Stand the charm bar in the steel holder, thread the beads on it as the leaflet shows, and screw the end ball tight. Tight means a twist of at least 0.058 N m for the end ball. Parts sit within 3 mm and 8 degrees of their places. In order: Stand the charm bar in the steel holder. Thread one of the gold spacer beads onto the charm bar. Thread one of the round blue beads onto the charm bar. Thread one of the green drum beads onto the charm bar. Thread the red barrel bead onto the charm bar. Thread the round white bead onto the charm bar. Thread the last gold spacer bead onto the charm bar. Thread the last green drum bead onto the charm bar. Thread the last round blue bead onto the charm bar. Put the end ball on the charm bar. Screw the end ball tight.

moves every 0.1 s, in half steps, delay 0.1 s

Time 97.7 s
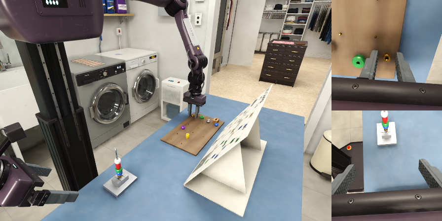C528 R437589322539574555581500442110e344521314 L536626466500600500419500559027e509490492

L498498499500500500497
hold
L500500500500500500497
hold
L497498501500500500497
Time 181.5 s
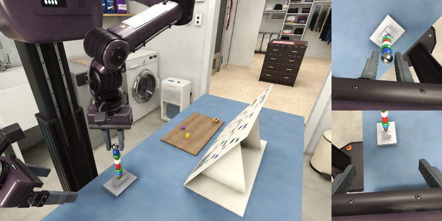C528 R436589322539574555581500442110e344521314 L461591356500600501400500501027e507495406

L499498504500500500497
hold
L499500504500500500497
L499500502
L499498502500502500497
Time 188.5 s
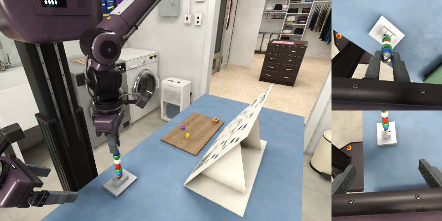C528 R436589322539574555581500442110e344521314 L460591355499600500490500401019e501473395

L499498504498564499500
L499498502498540499500
L501500504500514500500
hold
hold
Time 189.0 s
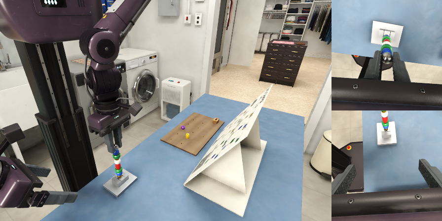C528 R436589322539574555581500442110e344521314 L460591355499600500448500414019e498468393

L499498502500498500514
L499498502500500500511
L499498502500500500500
hold
hold
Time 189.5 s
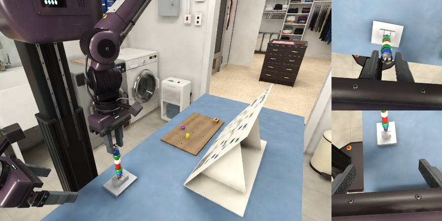C528 R436589322539574555581500442110e344521314 L460591355499600501448500414033e498468393

hold
hold
hold
L499500502500478500500
L499500502500454500500
L499498504500428500500
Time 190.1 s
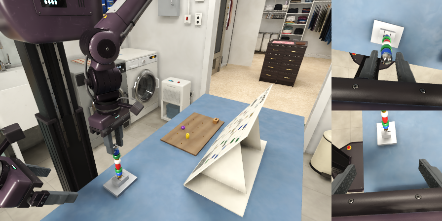C528 R436589322539574555581500442110e344521314 L460591355499600501459500409030e499469393

L501498504500410500500
L501498504500400500500
L499500504500398500500
L497500501501400498500
L499498502501400498500
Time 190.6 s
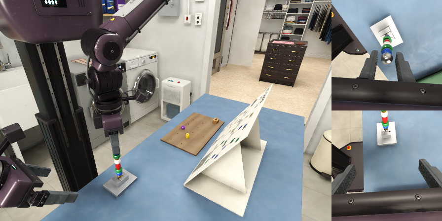C528 R436589322539574555581500442110e344521314 L460591356499600500544500410030e504478398

L499498502498398499500
L501500504498398499500
L501500504500400500500
L499498502500400500500
L499498502500398500500
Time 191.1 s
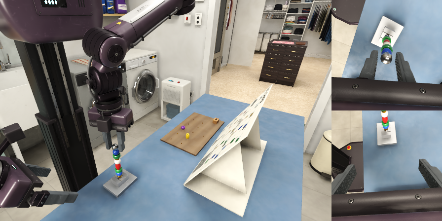C528 R436589322539574555581500442110e344521314 L460591356500600499599500484030e507488403

L499500504500398500500
L499500504500400500500e497516503
L499500502501400498500e497504497
L499498502500398500500e497496495
L499498504500398500500e498502499
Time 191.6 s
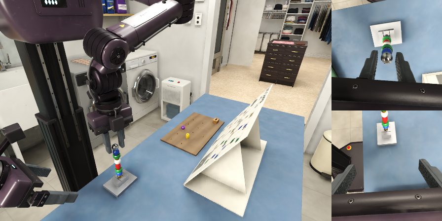C528 R436589322539574555581500442110e344521314 L460591355500600500569500572030e507494405

L499498504500398500500e498502499
L499500504500398500500e498504499
L501500503500400500500e499500497
L501500503500400500500e497502497
L499498502500398500500e499498497
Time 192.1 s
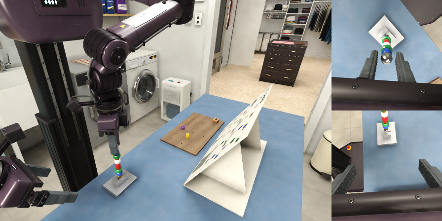C528 R436589322539574555581500442110e344521314 L460591355500600500480500598030e507494406

L499498502500402500500e499500497
L499498504500420500500
L499498504500442500500e498504499
L501498504500470500500
hold
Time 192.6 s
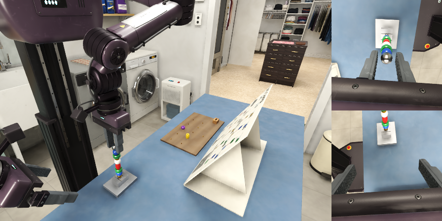C528 R436589322539574555581500442110e344521314 L460591355500600501420500560030e507495406

L499500502
L499500502500500500500
L499500502500500500497
L499498504
L499498504
hold
L499498502500500500497
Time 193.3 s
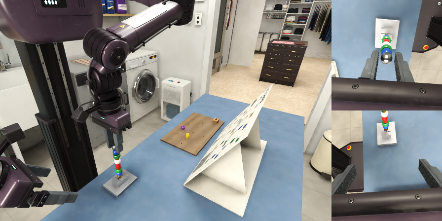C528 R436589322539574555581500442110e344521314 L460591355500600501419500559027e507495406

hold
L499500502500500500497
hold
L499498504500500500497
L499498504
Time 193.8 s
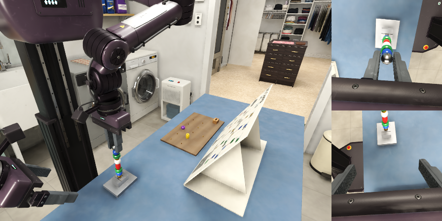C528 R436589322539574555581500442110e344521314 L460591355500600501419499559021e507495406

hold
hold
L499498502500532500500
L499498502500566500500
L499498502497576501500e500468487
L499498504497576501500
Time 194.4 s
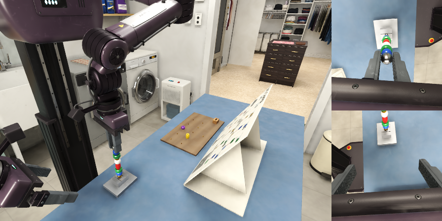C528 R436589322539574555581500442110e344521314 L460591355500600501435499576020e506493405

L501498504500578500500
L499498504500572500500
L499498502500544500500
hold
L499498502500502500500
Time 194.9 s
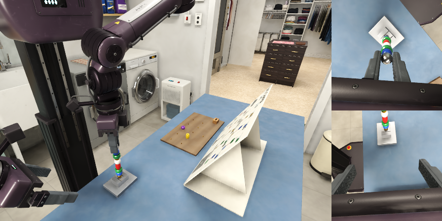C528 R436589322539574555581500442110e344521314 L460591355500600501493499600020e506486402

hold
hold
L501498504498538499500
L501498504498576499500
L499498502500590500500
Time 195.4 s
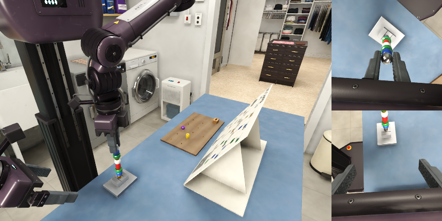C528 R436589322539574555581500442110e344521314 L460591355500600500514500599020e506485401

L499498502500584500500e489464482
L501498503500552500500
hold
hold
hold
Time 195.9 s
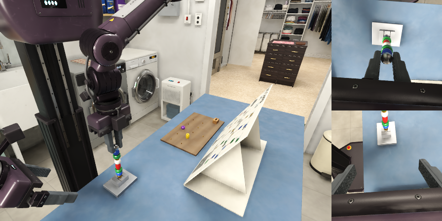C528 R436589322539574555581500442110e344521314 L460591355501600500559499581020e504479398

L499498504500538500500
L499498504500576500500
L499498504498590499500
L499498502497584501500
L499498502499552502500e496494492
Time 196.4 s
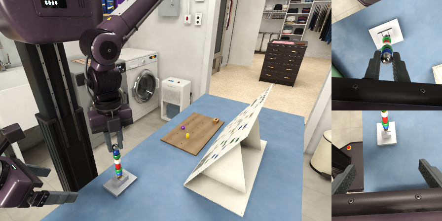C528 R436589322539574555581500442110e344521314 L460591355500600500592500540020e502475396

L501498504500518500500
hold
hold
L499498502
L499498502500502500500
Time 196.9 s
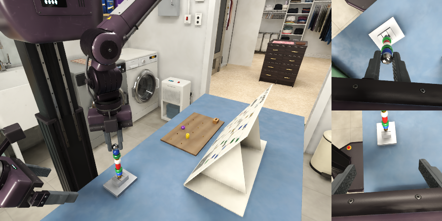C528 R436589322539574555581500442110e344521314 L460591356500600500597500525020e502474396

L499498502500528500500e497500497
L499498502500564500500e497502497
Re503500497 L499498502500584500500e502506501
Re503500497 L499498504500588500500e500502500
L499498504498564499500
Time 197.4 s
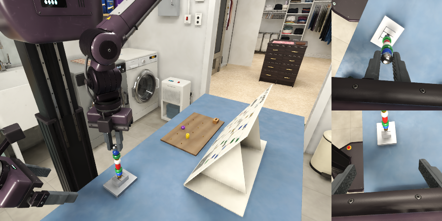C528 R436589322539574555581500442110e344521314 L460591355500600500597500477020e502474396

Le500502500
L499498502500504500500
hold
hold
hold
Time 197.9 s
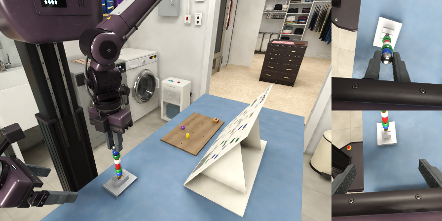C528 R436589322539574555581500442110e344521314 L460591355500600500591500458020e502474396

Re502502501 L499498504500538500500e502502501
L499498504500578500500
Re505502497 L501498503500590500500e498498499
L499498502500584500500
L499498502499552502500
